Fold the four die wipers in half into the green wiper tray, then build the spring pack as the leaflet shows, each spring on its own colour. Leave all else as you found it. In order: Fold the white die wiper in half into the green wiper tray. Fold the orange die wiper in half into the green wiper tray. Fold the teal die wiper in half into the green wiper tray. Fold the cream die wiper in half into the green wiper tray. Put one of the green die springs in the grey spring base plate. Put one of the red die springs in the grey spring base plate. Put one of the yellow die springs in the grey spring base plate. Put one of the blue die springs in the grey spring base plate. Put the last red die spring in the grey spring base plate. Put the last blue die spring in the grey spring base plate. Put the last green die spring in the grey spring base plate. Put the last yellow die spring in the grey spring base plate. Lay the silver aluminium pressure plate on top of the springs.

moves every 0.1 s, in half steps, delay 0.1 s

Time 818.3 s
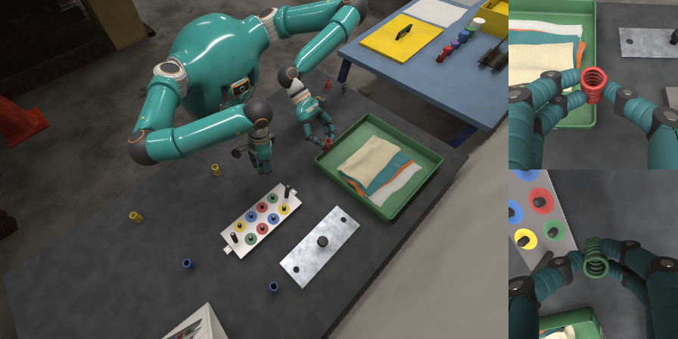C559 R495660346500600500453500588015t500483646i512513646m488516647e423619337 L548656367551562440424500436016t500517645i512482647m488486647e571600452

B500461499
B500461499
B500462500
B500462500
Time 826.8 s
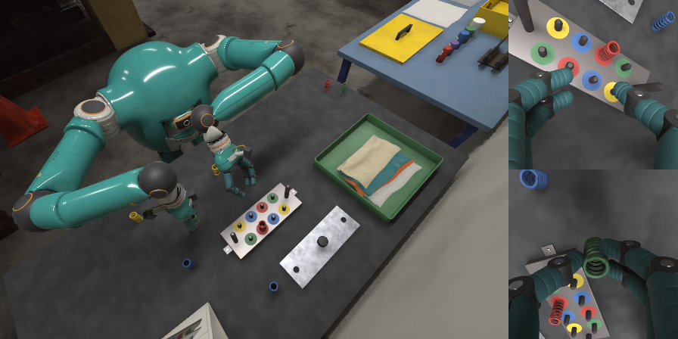C559 R448660307500600500454500589015t500483646i512513646m488516647e376619298 L485658331538583458465471411037t500528645i512473646m488473646e520604404

L479496528504474515500t500501500
L479496524504474515500t500501500i500499500
L477498522504474515500i500499500m500499500
L477498522504474515500t500501500i500499500
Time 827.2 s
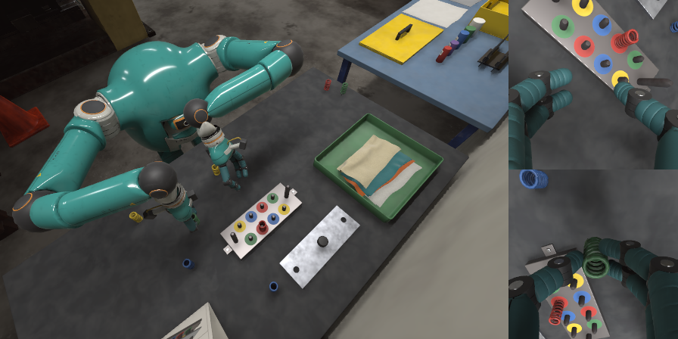C559 R448660307500600500454500589015t500483646i512513646m488516647e376619298 L480658337535588467486471405039t500529645i512472646m488472646e518604402

L477498524504474515500t500502500i500498500m500498500
L477498524504474515500
R502498500 L477496524504474515500
R512494497 L477498524504474515500
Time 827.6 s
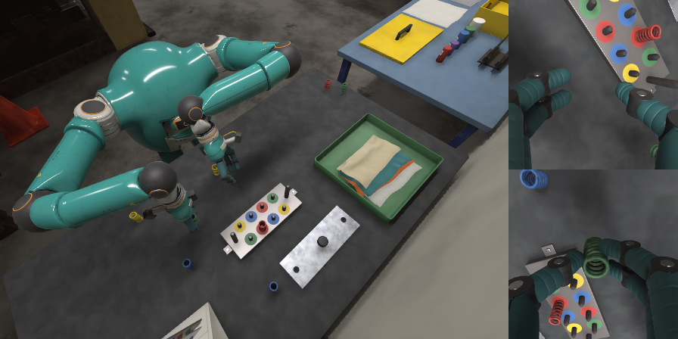C559 R448660307500600500454500589015t500483646i512513646m488516647e376619298 L475657342531592477508473404043t500530645i512471646m488471646e517603401

R525488493500502500500 L477500524504474515500t500501500i500499500m500499500e494494497
R540480489500504500500 L477500524504474515500
R552476486500504500500e549474510 L475498523504474515500t500501500i500498500m500498500
R562480485500504500500e555468514 L477500524504474515500t500501500i500499500m500499500
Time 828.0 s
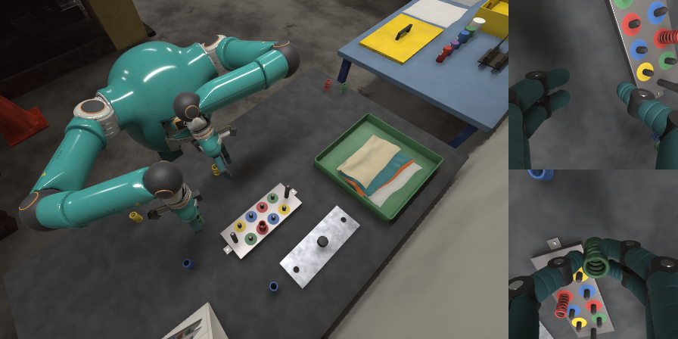C559 R455657305500600501455500589015t500483646i512513646m488516647e384617299 L470657348524596485530478407044t500531645i512470646m488470646e516603400

R568486484498506500500 L479500526504474515500t500501500i500499500m500499500
R576494485498506500500 L477498525504474515500t500501500i500499500m500499500
R582500487500504500500 L477500525504474515500t500502500
R584500488500504498500 L477500525504474515500t500501500i500499500m500499500
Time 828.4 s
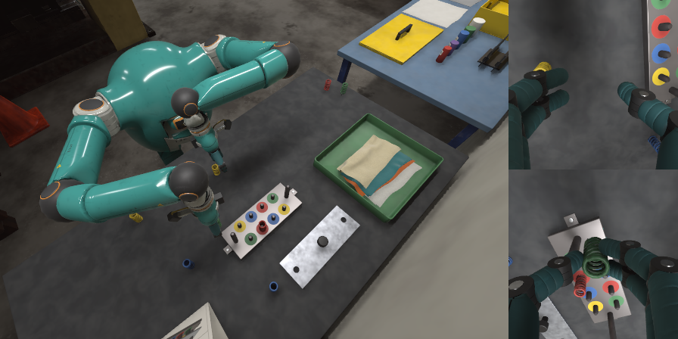C559 R470655301499600500459499591015t500483646i512513646m488516647e401614304 L464657353516598492550485415046t500532645i512469646m488469646e517603401

R578502487498506498500 L479502526504474515500t500501500i500498500m500498500
R559510491 L477500525504474515500t500501500
R541516493498502500500 L477500527504474515500i500499500
R523526495 L477508527505478513500
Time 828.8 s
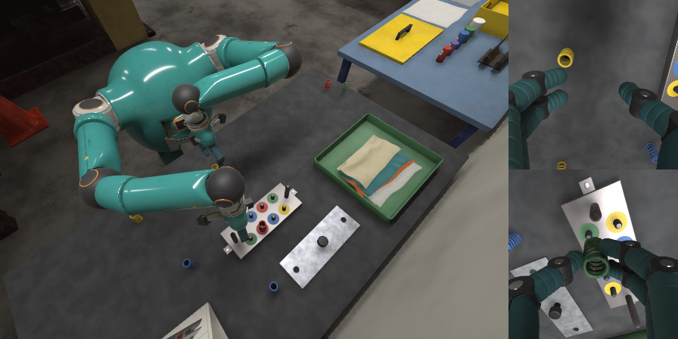C559 R485656299500600501461499592015t500483646i512513646m488516647e415615311 L459657359506600497567494426049t500533645i512467646m488467646e518604402

R512532497 L479518526503482508500
R506528499 L484528520504486504500
R502516500 L488532513502492502500
R500518500 L493526507
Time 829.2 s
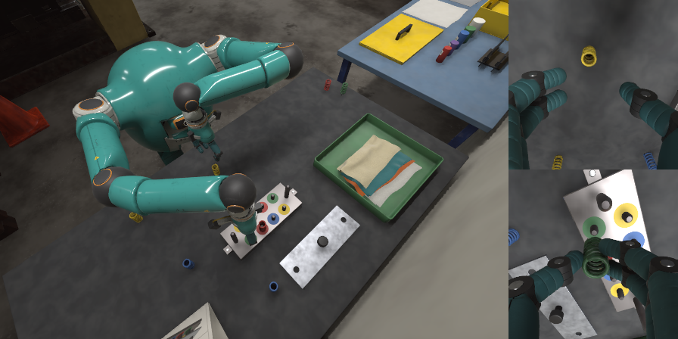C559 R488662299500600500462500592015t500483646i512513646m488516647e416618311 L455662364501600500577499436049t500534645i512467646m488467646e519606402

R498524498 L498518502
R500526500 L500520500
R500526500 L500528500
R502528502 L500530502
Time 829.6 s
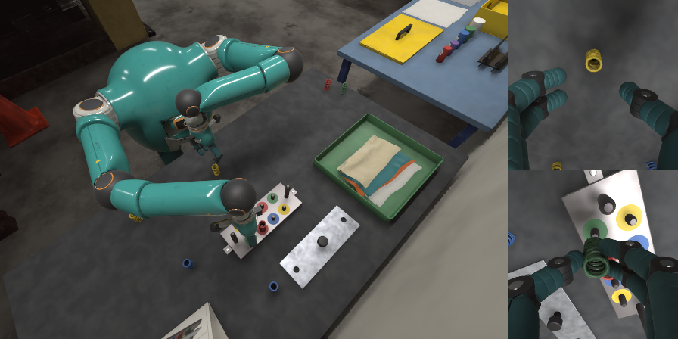C559 R488668299500600500462500592015t500483646i512513646m488516647e415621310 L454667365501600500577499436049t500534645i512467646m488467646e520609401

R502524502 L500528500
R500518502e496502498 L500522500
R498514500 L500516500
hold
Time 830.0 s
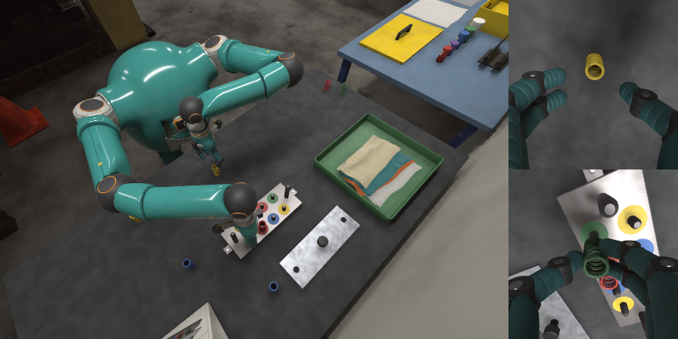C559 R488672299500600500462500592015t500483646i512513646m488516647e415622309 L454672365501600500577499436049t500534645i512467646m488467646e520612400

hold
L500500500
hold
L500502498
R500502500 L506508497
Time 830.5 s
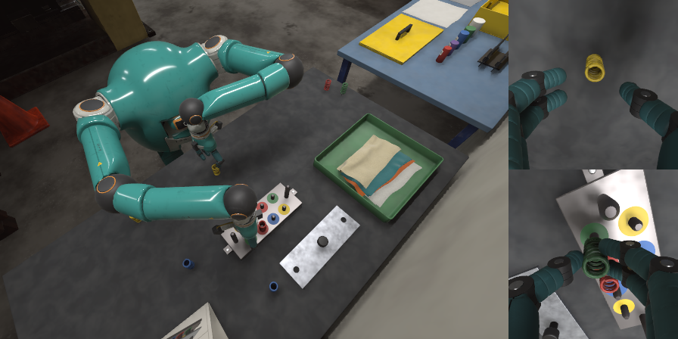C559 R488672299500600500462500592015t500483646i512513646m488516647e415622309 L454673365501600500577499436049t500534645i512467646m488467646e520612400

R502506500 L511514495
R502508500 L508522497
R500510500 L502530500
R500516500 L498534500
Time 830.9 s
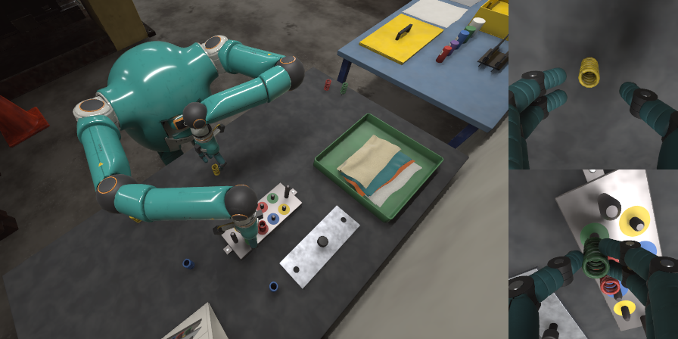C559 R488674299500600500462500592015t500483646i512513646m488516647e415623309 L456678364501600500577499436049t500534645i512467646m488467646e521615400

R500520498 L500532500
R500520500 L500530500
R500518500 L498526502
R500516500 L498518502
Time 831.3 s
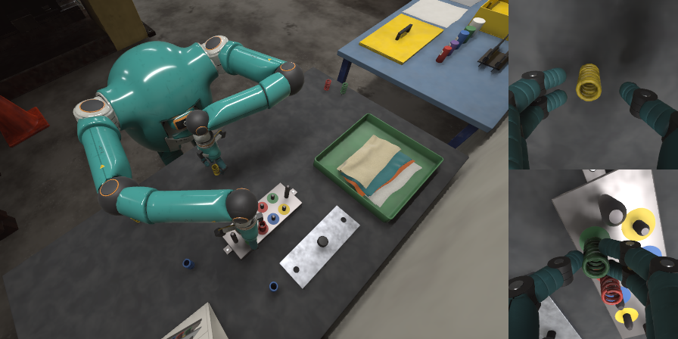C559 R488678299500600500462500592015t500483646i512513646m488516647e415626309 L456684364501600500577499436049t500534645i512467646m488467646e521619399

R500512500 L500510500
hold
L500502500
hold
R500500500
Rt500507497i500497499m500494498 Lt500496500i500504500m500504500
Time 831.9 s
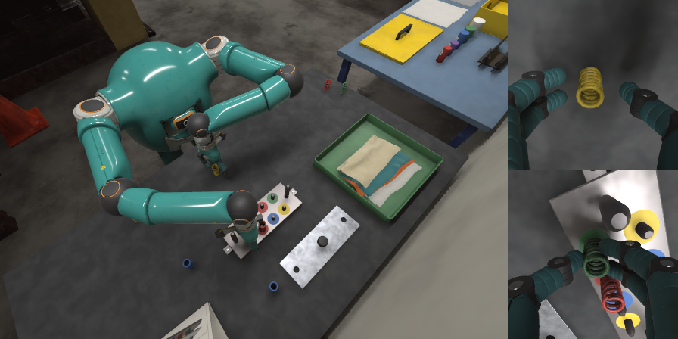C559 R488680299500600500462500592015t500483646i512513646m488516647e415627309 L455686364501600500577499436049t500534645i512467646m488467646e521620399

Rt500502499i500499499m500498499 Lt500495500i500505500m500505500
Rt500499500i500501500m500501500
Rt500498500i500502500m500502500 Lt500495500i500505500m500505500
Rt500497500i500504500m500503500 Lt500495500i500505500m500505500
Rt500496500i500505500m500504500 Lt500495500i500505500
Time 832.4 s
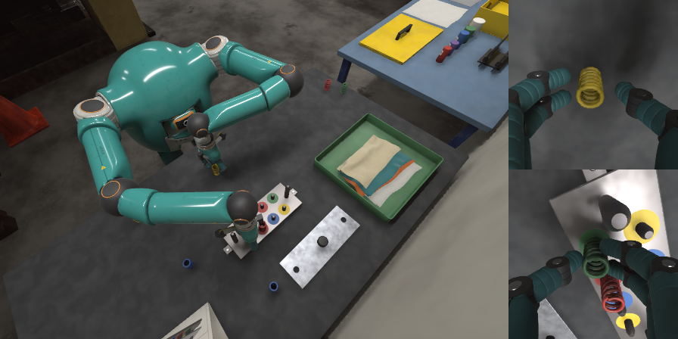C559 R488680299500600500462500592019t500481646i512515646m488519647e415627309 L455686364501600500577499436038t500528645i512473646m488473646e521620399

Rt500491500i500511500m500508500 Lt500495500i500505500m500504500
Rt500493500 Lt500496500i500505500m500504500
Lt500496500i500505500m500504500
Lt500496500i500505500m500504500
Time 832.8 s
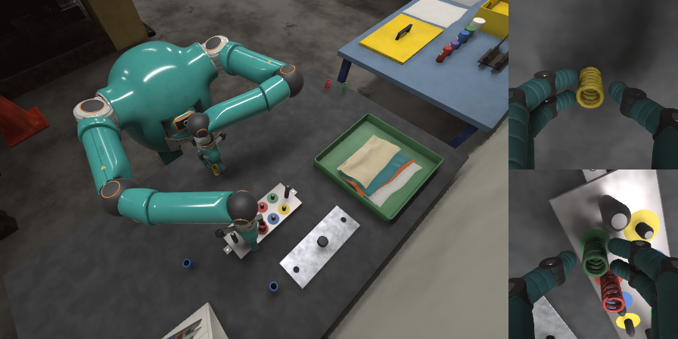C559 R488680299500600500462500592035t500473646i512524646m488526647e415627309 L455686364501600500577499436027t500522645i512479646m488478646e521620399

Lt500496500i500505500m500504500
Lt500496500i500505500m500504500
Lt500496500i500505500m500504500
Lt500501500i500499500m500505500
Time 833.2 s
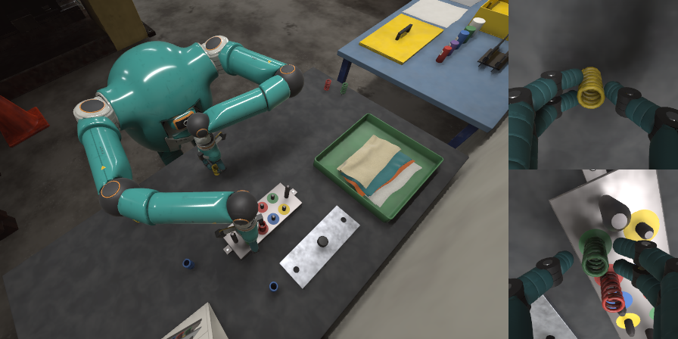C559 R488680299500600500462500592037t500472646i512526647m488527647e415627309 L455686364501600500577499436019t500518645i512484647m488482646e521620399

Lt500498499i500502499m500501499
Lt500494497i500504498m500503498
hold
Lt500495498i500503499m500503499
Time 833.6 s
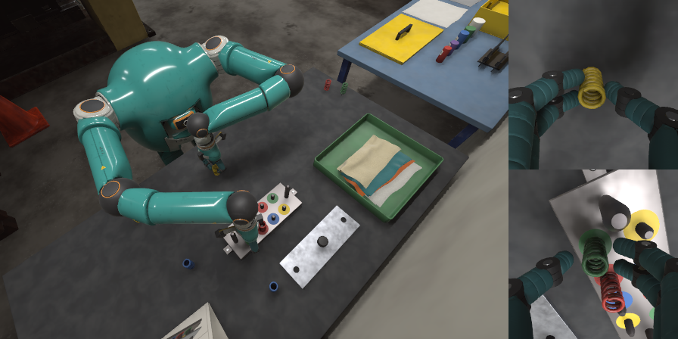C559 R488680299500600500462500592037t500472646i512526647m488527647e415627309 L455686364501600500577499436017t500517645i512484646m488482646e521620399

Li500503499
Lt500496499i500504499m500504499
hold
R500498500 L500498500t500495499
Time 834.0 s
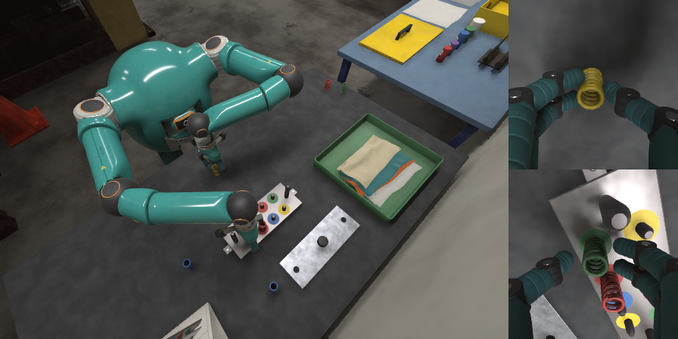C559 R488680299500600500462500592037t500472646i512526647m488527647e415627309 L455686364501600500577499436017t500517645i512484646m488482646e521620399

R500486500 L500484500e502482504
R500470500 L502468498m500504499
R500454500 L504454496t500494498i500504499m500505499
R498442500 L509442491i500505499
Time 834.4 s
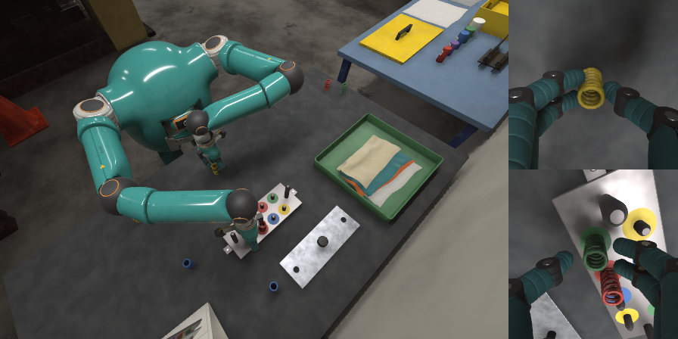C559 R488675299500600500462500592037t500472646i512526647m488527647e415624309 L456681364501600500577499436017t500517645i512485646m488482646e521616400

R492430497 L520434482
R485428492 L531432475t500494498i500505498m500506498
R471448489500498500500 L538444470502498500500
R457474485500496500500e460484479 L544458467502496500500t500493498i500505498
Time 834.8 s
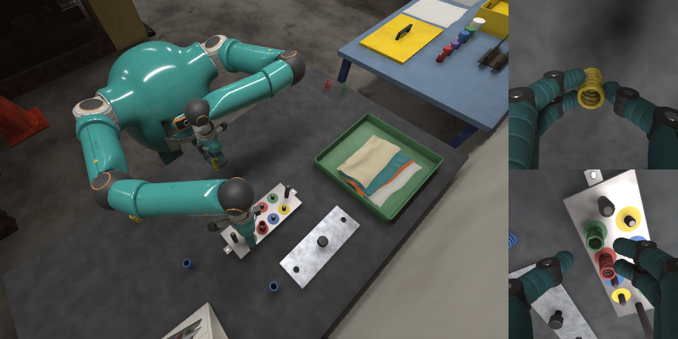C559 R486661298500600500462500592037t500472646i512526647m488527647e413617309 L461667360501600500577499436016t500517645i512485646m488482646e522609404

R440488477500496500500e441490471 L555468464500496500500
R427488473500494500500t500496500i500504500m500503500e425492469 L563472461500496500500
R419490472502494500500t500493500i500507500m500506500 L569474458500496500500
R415496472502494500500 L572480456500496500500
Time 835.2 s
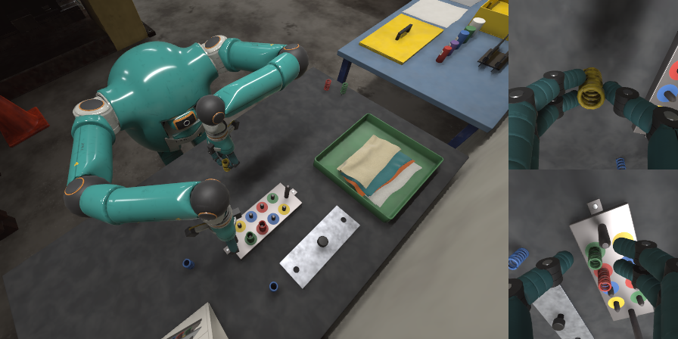C559 R472657293501600499458501591040t500471646i512528647m488528647e397615302 L474659352500600500579500438016t500517645i512485646m488483646e524607407

R417500470502494502500 L576486456500494500500
R419496468500492502500 L578486455
R423500471500492500500 L574492456498496498500
R425506471500494500500 L570496456498496498500
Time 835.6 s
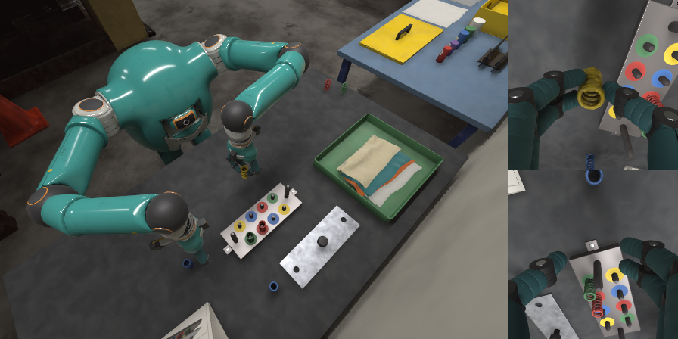C559 R454657286500600500453500588050t500466646i512533647m488533647e380616298 L490656342500600501581501441016t500517645i512485646m488483646e525609407

R438512477500494500500 L572500454
R457516485 L574502450498498498500
R473526489502498502500 L572504452500496500500
R483530494e484504498 L566504455500496500500
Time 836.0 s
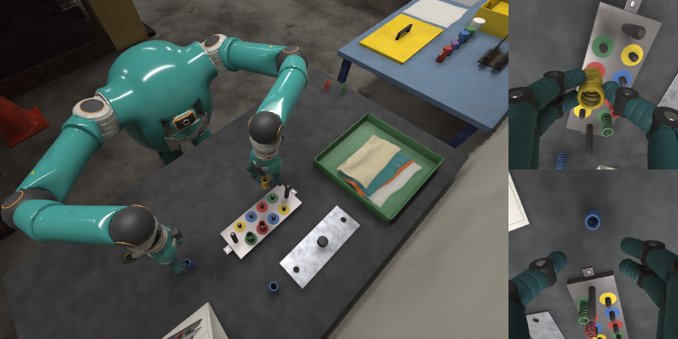C559 R442660282501600500450501587050t500466646i512533647m488533647e370618298 L506656332500600500582500443016t500517645i512485646m488482646e522610403

R492526497 L550510468
R498516500 L535518480498498498500
R502518500 L520522486
R500528500 L509532491
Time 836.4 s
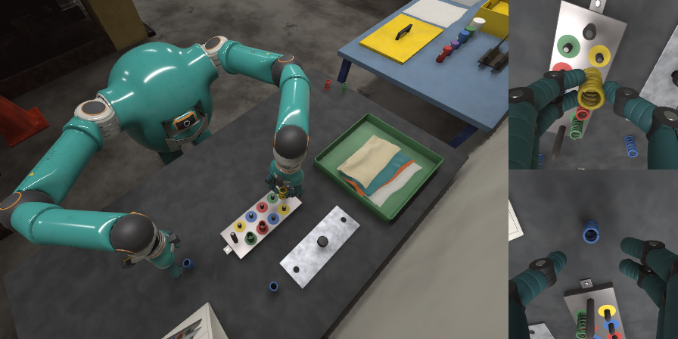C559 R440665281500600500450500586050t500466646i512533647m488533647e369619298 L517659325500600500583500445016t500517645i512485646m488482646e519614399

R500530500 L505526495
R502528500 L502520498
R502522500 L500522500
R500516500 L500526502
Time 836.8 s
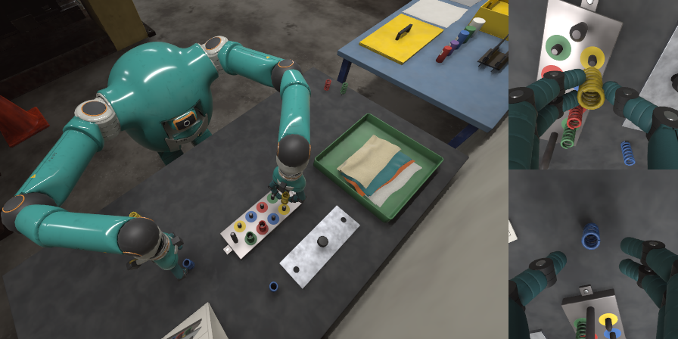C559 R440671281500600500450500587050t500466646i512533647m488533647e368622297 L517665324500600500583500445016t500517645i512485646m488482646e520616399

R500508500 L500530502
L500530500
R500500500 L500524500
L500516500
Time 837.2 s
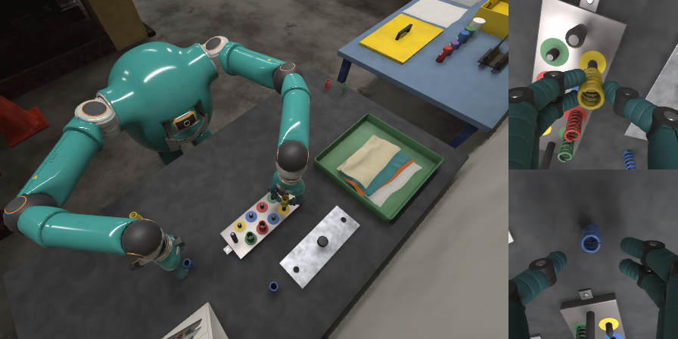C559 R440673281500600500450500587050t500466646i512533647m488533647e368622297 L517672324500600500583500445016t500517645i512485646m488482646e521619399

L500508502
hold
L500500500
hold
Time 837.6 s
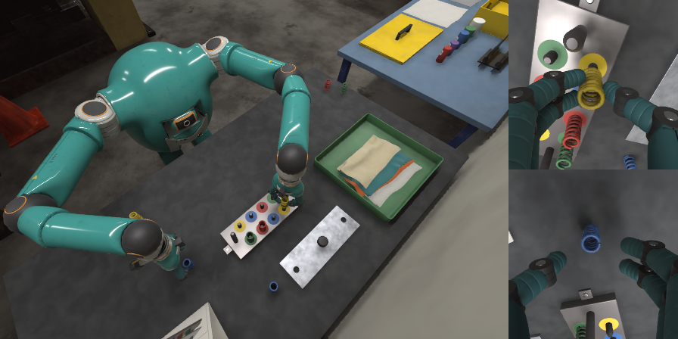C559 R440673281500600500450500587050t500466646i512533647m488533647e368622297 L517673325500600500583500445016t500517645i512485646m488482646e521620399

R500502498
R501508494 L500502498
R501516492 L500504498
R500524496 L500506498
R500528500 L500508498
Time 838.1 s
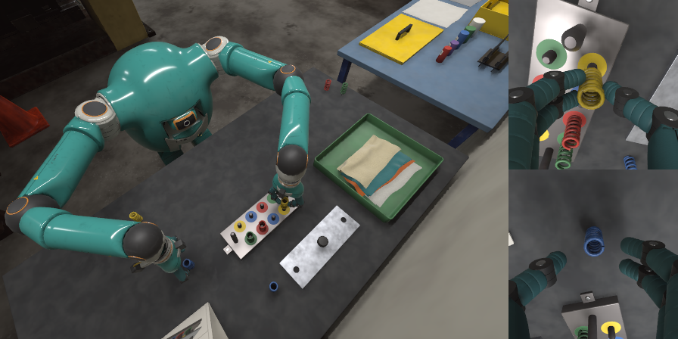C559 R440676280500600500450500586050t500466646i512533647m488533647e368624297 L517674324500600500583500445016t500517645i512485646m488482646e521620399

R500532500 L500514500
R500532500 L500518500
R500528500 L500518500
R500524500 L500518500
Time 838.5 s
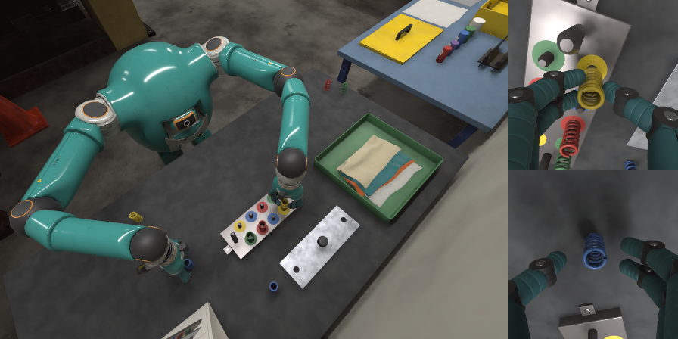C559 R440682280500600500450500587050t500466646i512533647m488533647e368626297 L517677324500600500583500445016t500517645i512485646m488482646e521622399

R500518500 L500516500
R500512500 L500510500
R502506500 L500504500e498494498
hold
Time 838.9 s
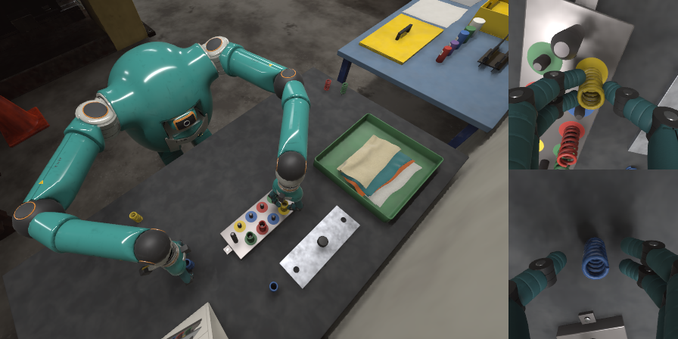C559 R441685280500600500450500587050t500466646i512533647m488533647e368628297 L517680324500600500583500445016t500517645i512485646m488482646e521623399

hold
hold
Rt500505500i500496500m500495500 Lt500494498i500504499m500505499
Ri500495500m500494500 Lt500498500i500501500m500502500
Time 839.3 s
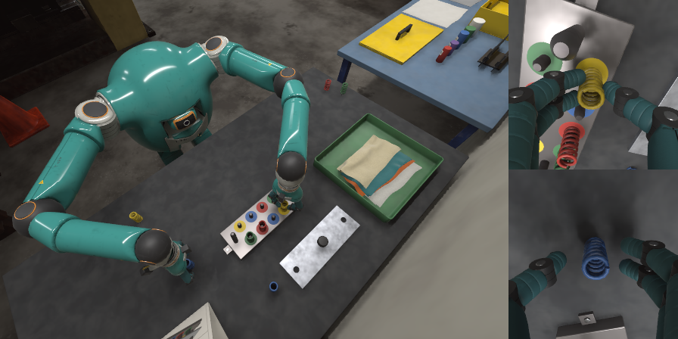C559 R441686280500600500450500587049t500466646i512533647m488532647e368628297 L517680324500600500583500445016t500517645i512485646m488482646e521622399

Rt500506500i500495500 Lt500501500i500499500m500499500
Rt500506500i500495500m500494500 Lt500502500i500498500m500498500
Rt500506500i500495500m500494500 Lt500503500i500497500m500497500
Rt500506500i500495500m500494500 Lt500504500i500495500m500496500
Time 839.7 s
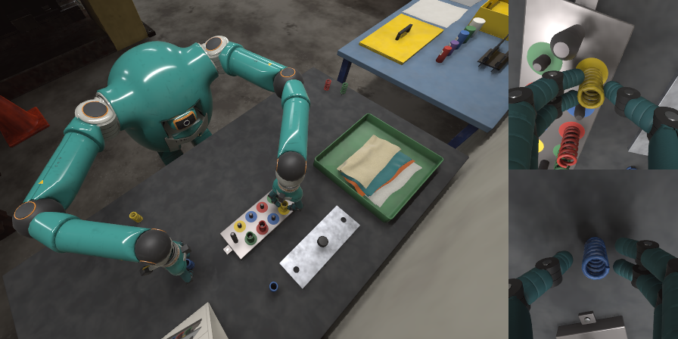C559 R441685280500600500450500587035t500474646i512526647m488525647e368628297 L517680324500600500583500445020t500519646i512483647m488480647e521622399

Rt500506500i500495500m500494500 Lt500508500i500491500m500493500
Rt500506500i500495500m500494500 Lt500507500i500492500
Rt500506500i500495500m500494500
Rt500506500i500495500m500494500
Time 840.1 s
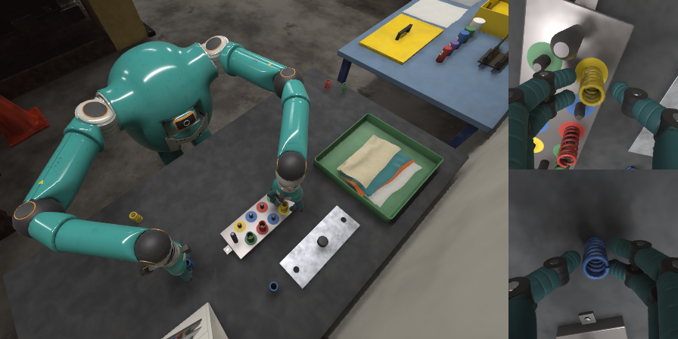C559 R441685280500600500450500587021t500481646i512521647m488518647e368627297 L517680324500600500583500445035t500526646i512475647m488474647e521622399

Rt500506500i500495500m500498499
Rt500500499i500495500
Ri500495500
Ri500495500
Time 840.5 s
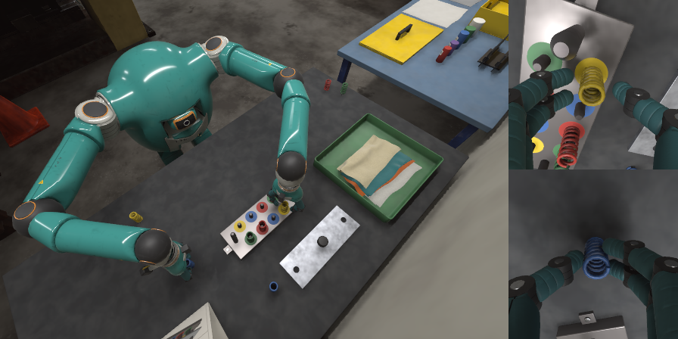C559 R441685280500600500450500587018t500482646i512515647m488518647e368627297 L517680324500600500583500445036t500527646i512474647m488473647e521622399

Ri500495500
Rt500504499i500499499m500498499
Rt500507498i500498499m500495499
L500498500
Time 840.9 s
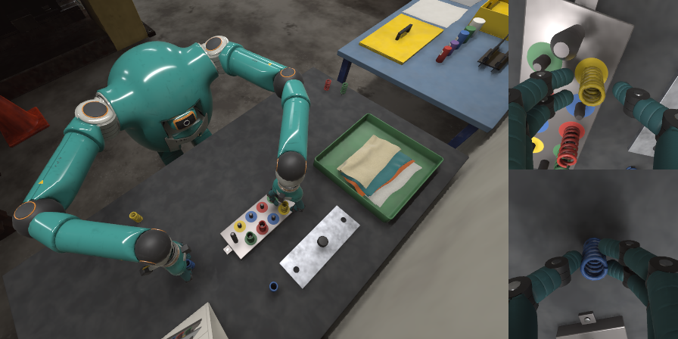C559 R441685280500600500450500587016t500482645i512513647m488518647e368628297 L517680324500600500583500445036t500527646i512474647m488473647e521622399

Ri500497499 L500484500
Rm500494498 L500466500
L500444502
L503430506
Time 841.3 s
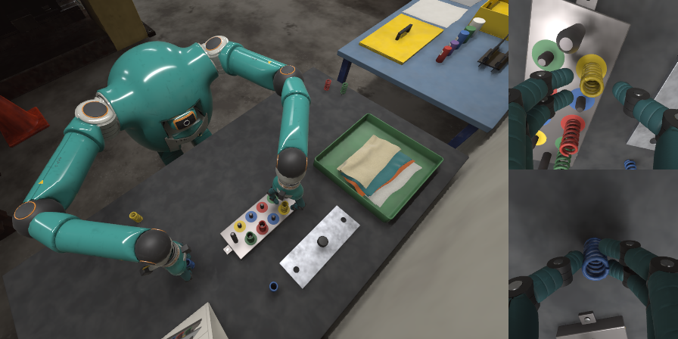C559 R441685280500600500450500587015t500483645i512513646m488517647e368628297 L517670324500600500583500445036t500527646i512474647m488473647e521619399

L509428513
L514434522500496500500
L522452539500492500500
L531472558500488500500
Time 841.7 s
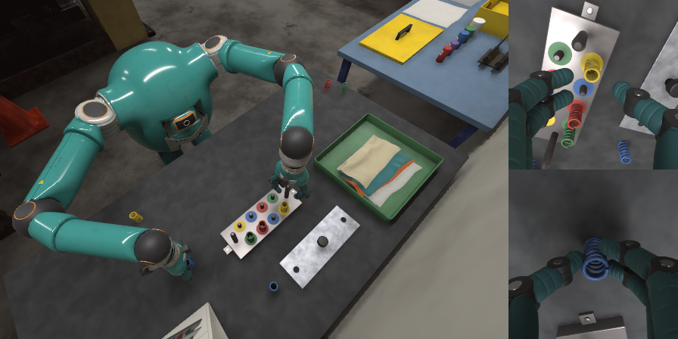C559 R441685280500600500450500587015t500483645i512513646m488517647e368627297 L520659329500600500585499447036t500527646i512474647m488473647e523612404

L543486578500486500500
L550492590502486500500
L547492594502486500500
L546490590500486502500
